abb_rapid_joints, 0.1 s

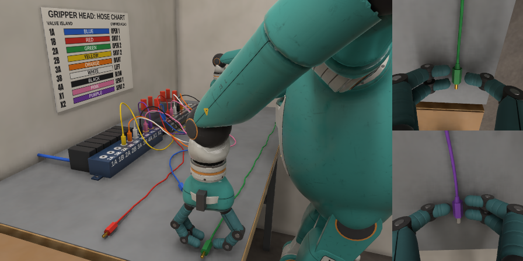R joints 62 70 -64 50 94 -76 -10, 501 -566 3, 1 0 -100, 100 3 1, 20, tips 0 -19 129, 12 18 131, -12 18 131. L joints 50 116 -82 134 83 -47 36, 216 438 10, 1 -2 -100, -100 -1 -1, 20, tips 0 19 130, 12 -18 131, -12 -18 130. Torso joints 487. Base. Camera 68 878 391, 34 -88 -32, -93 -36 -1
T_ROB_R: MoveAbsJ [62.2,70.0,-64.3,49.6,94.0,-76.4,-10.1], vmax, fine, tool0;
T_ROB_R: g_MoveTo 20.3;
T_ROB_R: Set_thumb [0.0,-19.2,129.3];
T_ROB_R: Set_index [11.5,18.1,131.1];
T_ROB_R: Set_middle [-11.5,18.3,130.8];
T_ROB_L: MoveAbsJ [50.0,115.6,-82.0,134.3,82.6,-47.0,35.6], vmax, fine, tool0;
T_ROB_L: g_MoveTo 19.7;
T_ROB_L: Set_thumb [0.0,18.6,129.6];
T_ROB_L: Set_index [11.5,-18.3,130.6];
T_ROB_L: Set_middle [-11.5,-18.0,130.3];
Set_torso [487.0];
Set_base [0.0,0.0,0.0];

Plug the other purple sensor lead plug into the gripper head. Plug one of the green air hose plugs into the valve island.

T_ROB_R: MoveAbsJ [62.0,69.8,-64.2,49.5,93.9,-76.0,-10.2], vmax, fine, tool0;
T_ROB_R: g_MoveTo 20.8;
T_ROB_R: Set_thumb [0.0,-18.5,129.2];
T_ROB_R: Set_index [11.5,18.2,131.0];
T_ROB_R: Set_middle [-11.5,18.6,130.8];
T_ROB_L: MoveAbsJ [49.2,114.2,-82.5,133.8,80.5,-46.2,37.2], vmax, fine, tool0;
T_ROB_L: Set_thumb [0.0,19.4,128.9];
T_ROB_L: Set_index [11.5,-18.7,131.1];
T_ROB_L: Set_middle [-11.5,-18.5,130.1];
Set_base [0.0,-0.1,0.0];
